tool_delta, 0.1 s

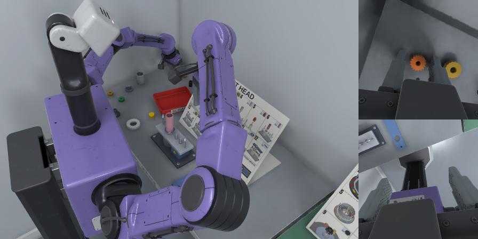R 73 570 610, 0 100 0, 41 0 -91, 94. L -16 996 1393, 23 94 26, 75 0 -67, 39. Base. Camera 1014, 0 70 72, 100 0 0

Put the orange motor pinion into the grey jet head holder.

R500500500 L500500500500500500461 B500500500
